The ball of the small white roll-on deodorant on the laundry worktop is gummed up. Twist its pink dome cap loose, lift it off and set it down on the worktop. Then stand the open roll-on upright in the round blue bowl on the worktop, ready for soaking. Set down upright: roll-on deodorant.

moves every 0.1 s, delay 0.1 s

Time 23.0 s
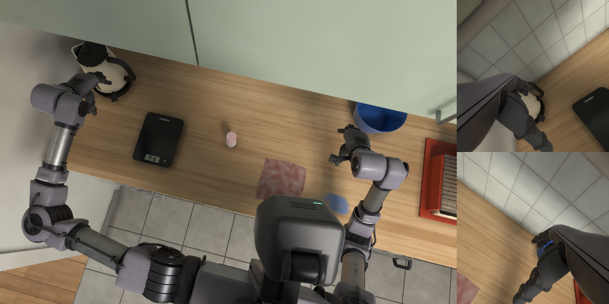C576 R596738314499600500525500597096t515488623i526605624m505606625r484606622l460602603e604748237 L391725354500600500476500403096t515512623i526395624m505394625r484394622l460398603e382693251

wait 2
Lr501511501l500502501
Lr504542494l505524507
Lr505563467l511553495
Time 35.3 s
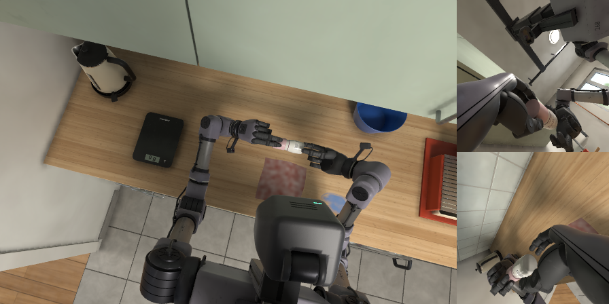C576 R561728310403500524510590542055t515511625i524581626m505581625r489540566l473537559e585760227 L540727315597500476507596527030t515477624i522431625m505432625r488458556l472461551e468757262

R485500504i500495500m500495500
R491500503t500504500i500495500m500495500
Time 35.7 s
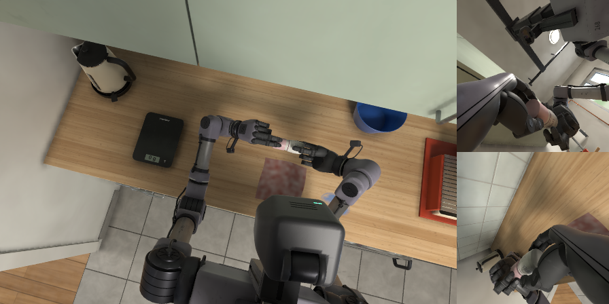C576 R554727311403500524510590542045t515515625i523575626m505575625r489540566l473537559e573759231 L540727315597500476507596527030t515477624i522431625m505433625r488457556l472460550e468757262

Rt500505500i499494500m500495500
Rt500505500i500499500m500501500
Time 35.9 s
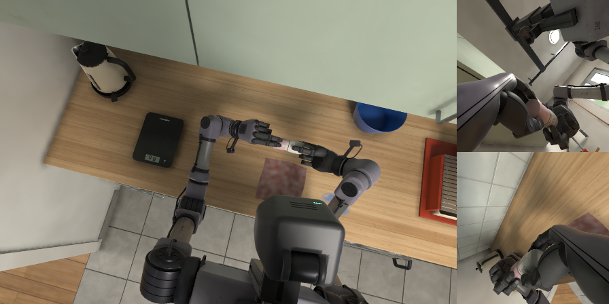C576 R555727311403500524510590542040t515518625i523573626m505573625r489540566l473537559e573759231 L540727315597500476507596527030t515477624i522431625m505432625r488457556l472460550e468757262

Rt500501500i500498500m500499500 L500500500
Rt501514497i499492498m500493498r500500499l500500499
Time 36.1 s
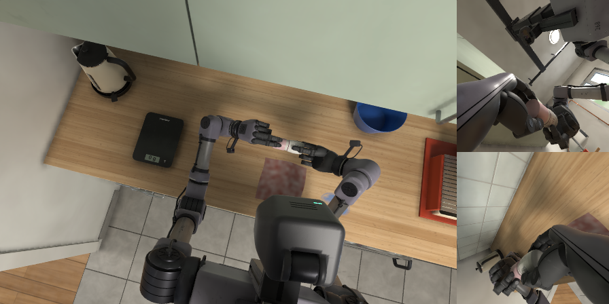C576 R555728311403500524510590542037t515519625i523572626m505572625r489540566l473537559e573759231 L540727315597500476507596527030t515477624i522431625m505432625r488457556l472460550e468757262

Rt502528492i499484496m500485495r500500497l500500497
Rt504537486i498479493m500481492
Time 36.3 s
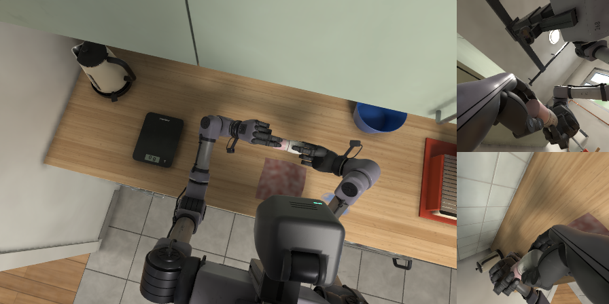C576 R555728311403500524510590542035t515521625i523571626m505571625r489540565l473537559e573759231 L540727315597500476507596527030t515477624i522431625m505433625r488457556l472460550e468757262

Rr500500497l500500497
R500500500501500500500t504537486i498478493m500480492r500500497l500500498 L500500500499500500500
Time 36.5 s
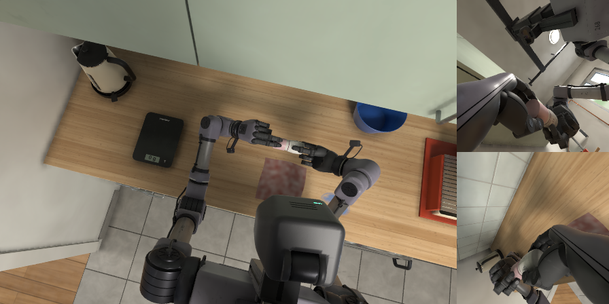C576 R554727311403500524510590542033t515522624i523570625m505571625r489540563l473537557e573759231 L540727315597500476507596527030t515477624i522431625m505433625r488457556l472460550e468757262

R500500500508500498500l500500498 L499500501492500502500
R499500500516500496500m500481493r500500497l500500498 L497500501484500504500
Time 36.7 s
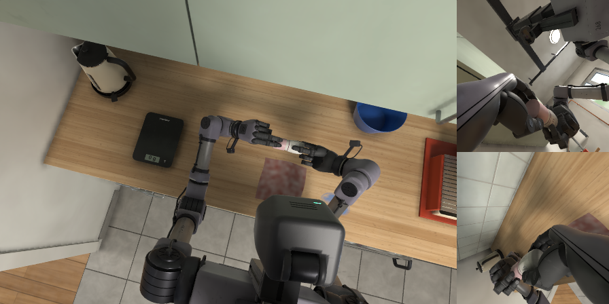C576 R555727311403500524511589544033t515522624i523570625m505570625r489540561l473537555e573759231 L540727315597500476507597525030t515477624i522431625m505432625r488457556l472460550e468757261

R497500500523500494500 L496500500477500506500
R497500500529500492500t501537486r500501497l500501498 L495500501471500508500
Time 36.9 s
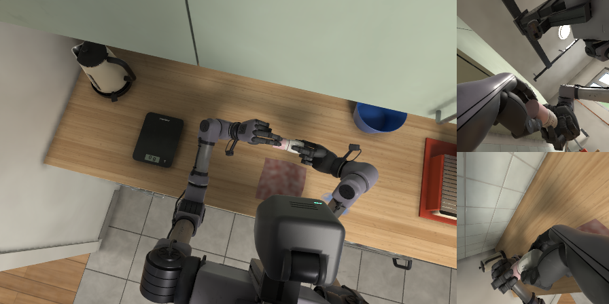C576 R554728311403500524514582556033t518522624i523570625m505569625r489540560l473537554e571761229 L539727315597500476503599511030t512476624i522431625m505432625r488457556l472460550e467759259

R497500500532500492500 L495501502468500508500t509465487
R497500500531501492500 L495501501469500508500
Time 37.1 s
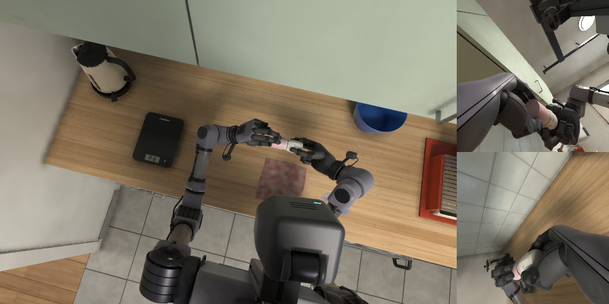C576 R553728311403500524518566573033t516522624i523570625m505570625r488541558l473538553e567762224 L538727315597500475497599488030t514477624i522431625m505432625r488457556l472460550e464761254

R497500500531501492500t502537486r500501499l500501499 L495500501469499508500
R497500501532501492500 L494500502468499508500
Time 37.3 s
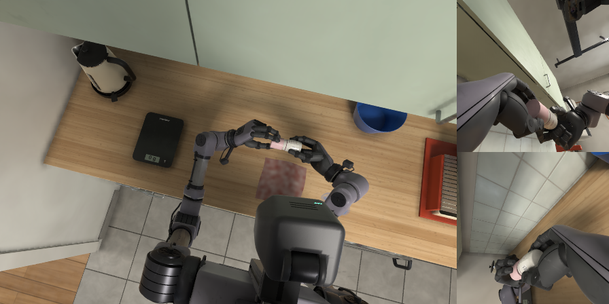C576 R552728312403500524521546586033t516522624i523570625m505570625r488541557l473538552e563764219 L538727315597500475491594466030t516477624i522431625m505433625r488457556l472460550e462763248

R498500501532501492500 L495500501468499508500
R498500501532500492500i498479494r500501499l500501499 L495500501468500508500
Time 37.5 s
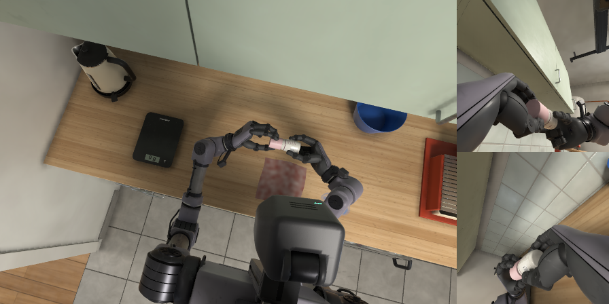C576 R551728312403500524523522595033t515522624i523570625m505570625r488542557l473539552e562765214 L536727316597500475486582444030t516477624i522431625m505433625r488457556l472460550e461765243

R498500500531500492500 L495500501469500508500
R498500501531501492500 L495499502469499508500
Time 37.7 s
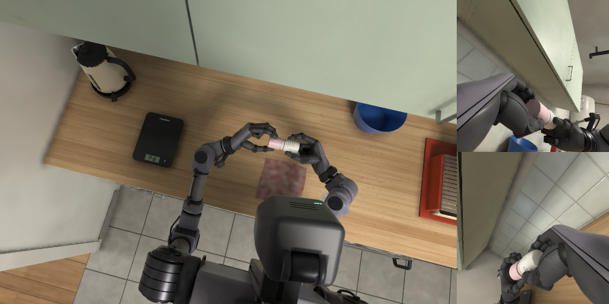C576 R551727312403500523523498597033t515522624i523570625m505570625r488542556l472540551e563766209 L536727316597500475481565427030t516477624i522431625m505433625r488457556l472460550e462766237

R498500501531501493500 L495499502469499508500
R499501501531500493500 L495500502469500508500
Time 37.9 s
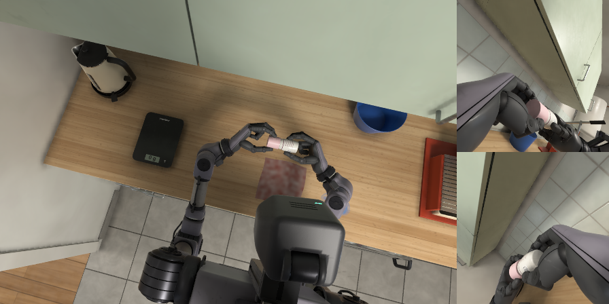C576 R550727312403500524523475594033t515522624i523570625m505570625r488543556l472540551e565767207 L535727316597500476478546414030t516477624i522431625m505433625r488457556l472460550e464767233

R499501501531500492500 L495500502469500508500
R498500501531500492500 L495499502469500508500
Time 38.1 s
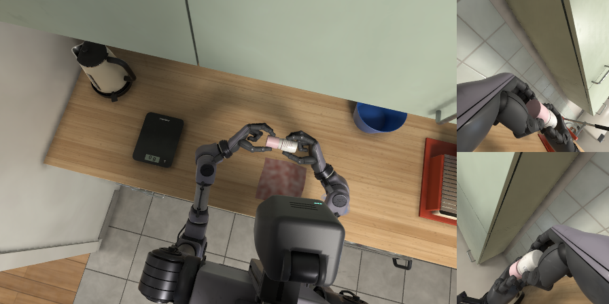C576 R549728312403500524521452585033t515522624i523570625m505570625r488543556l472540551e570767206 L534728316597499476476522405030t516477624i522431625m505433625r488457556l472460550e468767231

R498500501531500492500 L494499502469500509500t503464486
R499500501531500492500 L494499502469500509500
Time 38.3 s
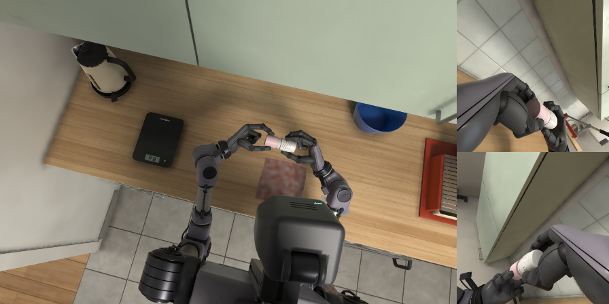C576 R548727312403500524518432571033t515522624i523570625m505570625r488543556l472540551e574767207 L533728316597499476476498403030t516477624i522431625m505433625r488457556l472460550e472767231

R499500501531500492500 L495499502469500508500
R499500501531499491500 L495499502470501508500
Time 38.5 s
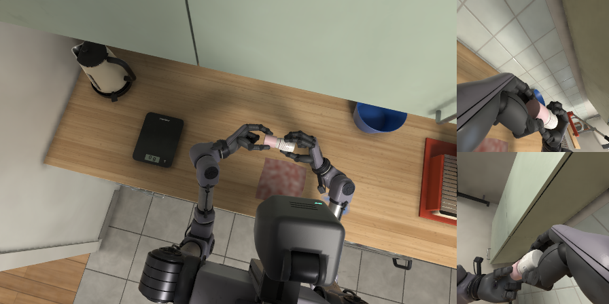C576 R547727313403500525514417553033t515522624i523570626m505570625r488543556l472540551e578766211 L532728317597499477477474406030t515477624i522431625m505433625r488457556l472460550e475766233

R499500501532499491500 L494500502470501509500
R499500502532500492500 L494499502469501509500
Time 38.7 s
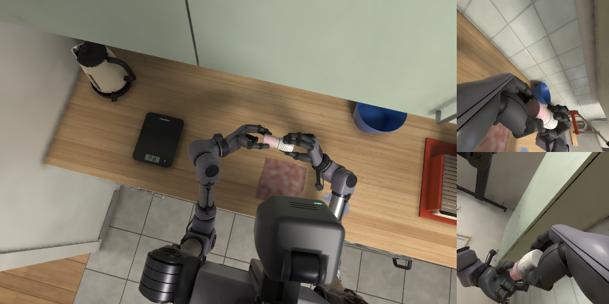C576 R547727313403500524508406532033t515522624i523570626m505570625r488543556l472540551e581764216 L531728317597499477479452415030t515477624i522431625m505432625r488457556l472460550e476765237

R499500501532500492500 L495499501468501509500
R497500501530499491500 L496500501470501508500
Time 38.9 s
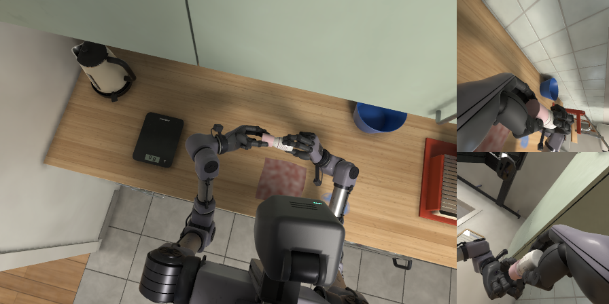C576 R546728313403499525503400509033t514522624i523570625m505570625r488543556l472540551e583762222 L530728317597500477483432429030t515477624i522431625m505432625r488457556l472460550e475764244

R497500501525499492500 L497500501475501507500
R497499501519499495500 L497499501481501505500
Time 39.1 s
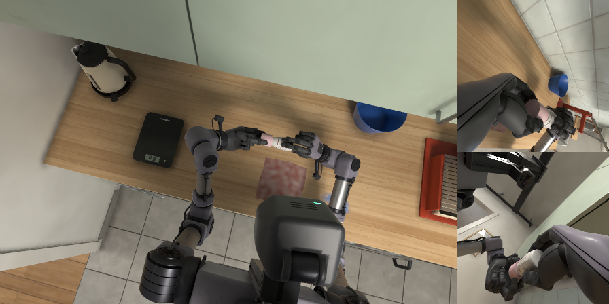C576 R546728313403500525497401487033t514522624i523570625m505570625r488543556l472540551e584760228 L529728318597500477487417446030t515477624i522431625m505433625r488457556l472460550e474762250

R499499500511499497500 L498500500490501503500
Rt505537485
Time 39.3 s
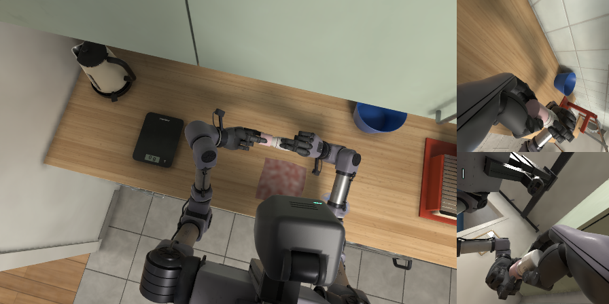C576 R545728313403499524494403475033t514522624i523570626m505570625r488543556l472540551e584758232 L528728318597500476489411457030t515477624i522431625m505433625r488457556l472460550e473760255

hold
R500500500500500500500
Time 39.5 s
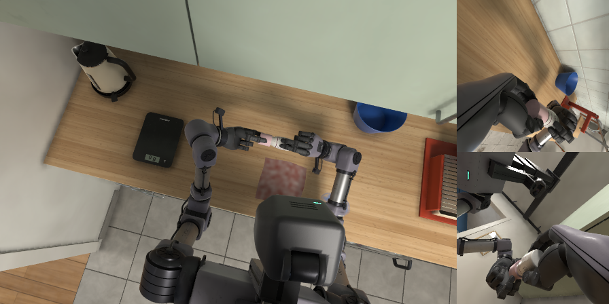C576 R545727313403500524494404473033t514522624i523570625m505570625r488543556l472540551e584757233 L528728318597500476490410457030t515477624i522431625m505433625r488457556l472460550e472760256

hold
L499500500
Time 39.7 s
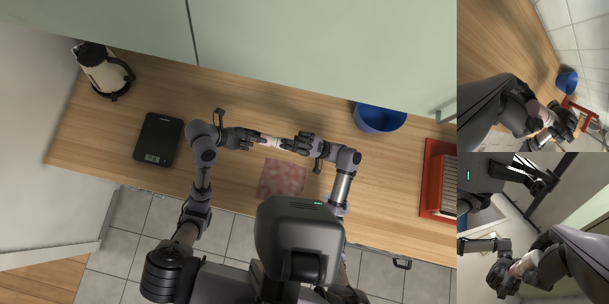C576 R545728313403500524494404473033t515522624i523570625m505570625r488543556l472540551e584757233 L528728318597500476490410457030t515477624i522431625m505433625r488457556l472460550e472760256

L493500502
L485500504
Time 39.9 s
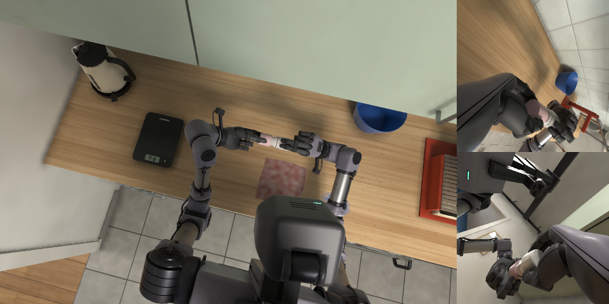C576 R545727313403500524494404473033t515522624i523570626m505570625r488543556l472540551e584757233 L528728318597500476489410457030t515477624i522431625m505433625r488457556l472460550e472760256

L477501506501501500500
L474503508502503501500
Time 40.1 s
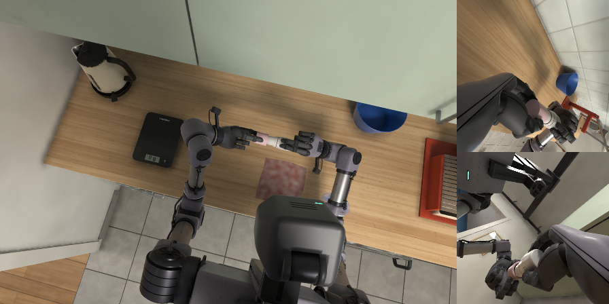C576 R545727313403500524494404473033t515522624i523570626m505570625r488543556l472540551e584757233 L524728319597501475490410457030t515477624i522431625m505433625r488457556l472460550e466760257

L479507509508507503500
R500500500499500501500 L487512509514511505500
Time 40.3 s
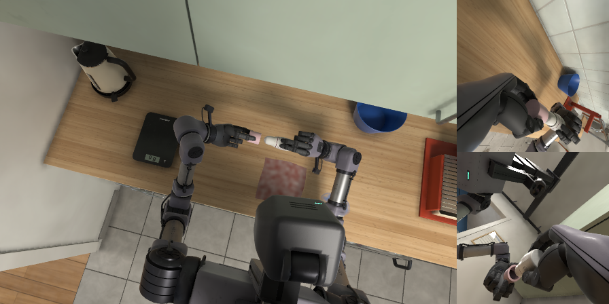C576 R545728313403500524494404473033t515522624i523570626m505570625r488543556l472540551e584757233 L518729320596503472490412455030t515477624i522431625m505433625r488457556l472460550e455759259

R501501500493499503500 L494515507517514507500
R501502501486498505500 L495517507518516508500
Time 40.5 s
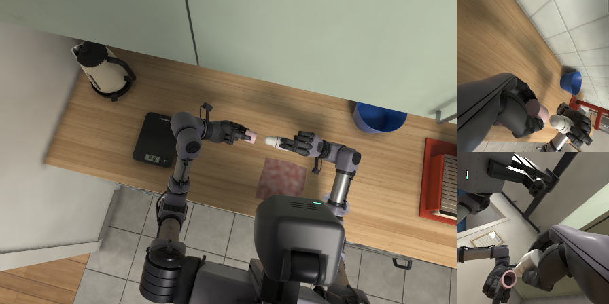C576 R545728314403499524495403476033t515522624i523570626m505570625r488543556l472540551e584757233 L516732322593511464489417445030t515477624i522431625m505433625r488457556l472460550e451757260

R501503502480498507500 L496517507518516509500
R501504502475497510500 L496517507519516509500
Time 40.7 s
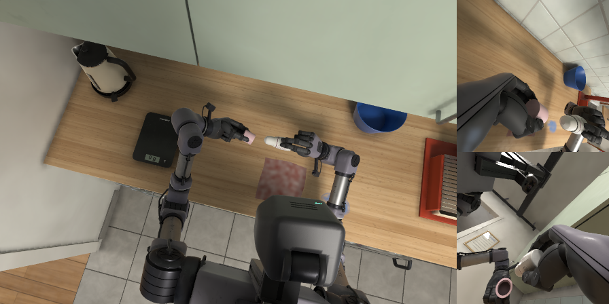C576 R545728314403498522499401488033t515522624i523570626m505570625r488543556l472540551e584758231 L514736323586523455486425436030t515477624i522431625m505433625r488457556l472460550e453756262

R502504502473497511500 L496516506519516508500
R501504502473497511500 L496516505519516508500
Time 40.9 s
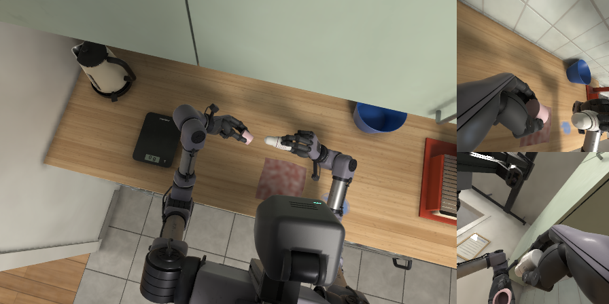C576 R546729314402495520507401509033t515522624i523570626m505570625r488543556l472540551e582760227 L513741324579535449482434427030t515477624i522431625m505433625r488457556l472460550e456756264

R501504502473497511500t506537486m500481492 L497517506519515508500
R501504502472496511500 L497517506519516508500t506465486i498519493
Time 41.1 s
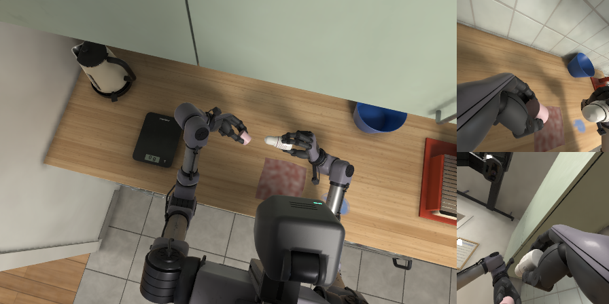C576 R546730315402491519514406530033t515522624i523570626m505570625r488543556l472540551e581762223 L512745326570547446477443421030t515477624i522431625m505433625r488457556l472460550e459756265

R501504501473496510500 L497517505519516509500
R501504501473497510500 L496517505519516509500
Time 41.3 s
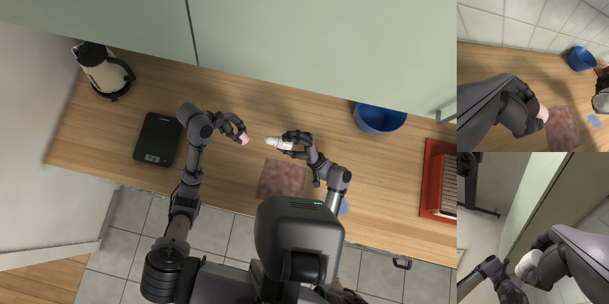C576 R546730315402488518520416550033t516522624i523570626m505570625r488543556l472540551e578764218 L511749327559559445470453417030t516477624i522431625m505433625r488457556l472460550e463755265

R502504501472497511500 L496517504519516508500
R501504502472497511500 L496517504519516508500
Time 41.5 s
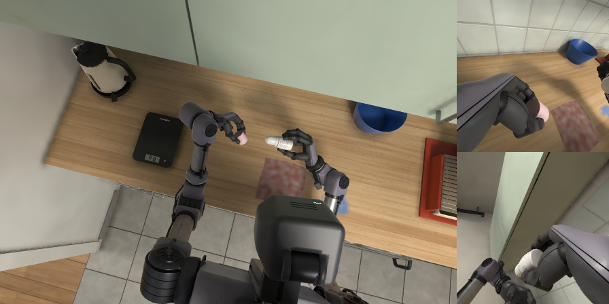C576 R547731315403484519524430567033t516522624i523570626m505569625r488543556l472540551e576765213 L509753328549570448462463415030t517477624i522431625m505433625r488457556l472460550e467755265

R501504502473497511500 L497518504519516509500t502465487m500516494
R501504501473497511500 L497518504520516509500
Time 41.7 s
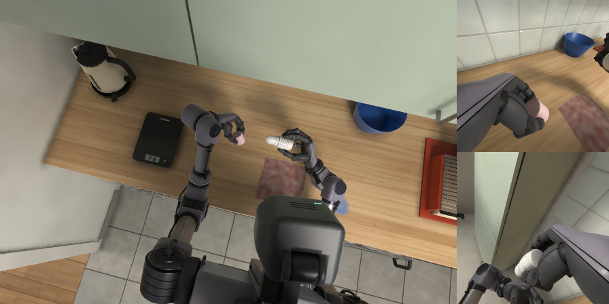C576 R547732316404481520528448581033t516522624i523570626m505569625r488543556l472540551e572766209 L508758329538580454454473416030t517477624i523431625m505433625r488457556l472460550e470756264

R501504501473497510500 L497518503519516508500
R500504502472496511500t503538486 L496518503519516508500
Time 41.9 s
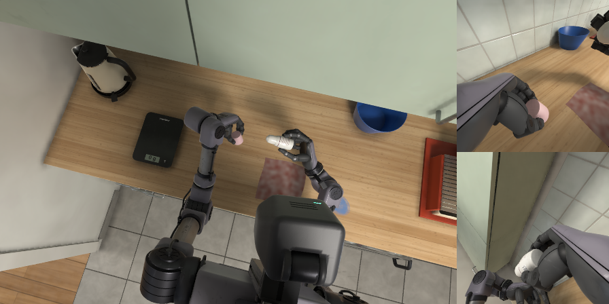C576 R547733316405478522529467590033t516522624i523570626m505569625r488543556l472540551e568767206 L507762330527588462445482418030t516476624i522431625m505432625r488457556l472460550e473757262

R500504502472495511500 L496518503519516509500
R500503502474493512500 L496518503519516509500
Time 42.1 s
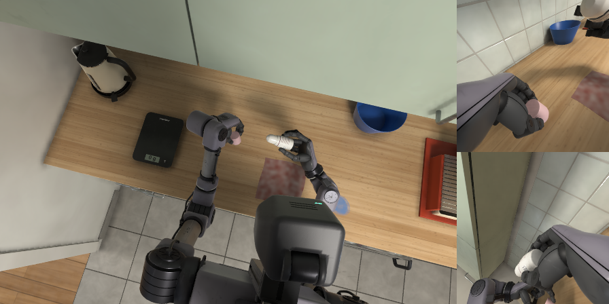C576 R547734317406475524527490596033t516522624i523570626m505570625r488543556l472540551e563767205 L506766332517595473436489424030t516476624i522431625m505432625r488457556l472460550e475758259

R500504503476490513500 L496519503518516508500
R498505504478487514500 L496522502517515507500
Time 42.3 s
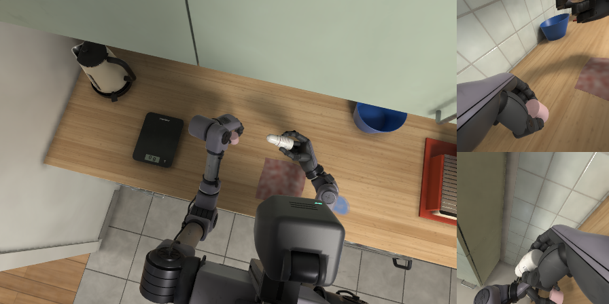C576 R547734317407471524521511597033t515522624i523570626m505570625r488543556l472540551e560766205 L504770333508599485428495431030t516476624i522431625m505432625r488457556l472460550e477759255

R498506505479487515500 L498528501512510505500
R498506504478486515500 L499534501507505503500
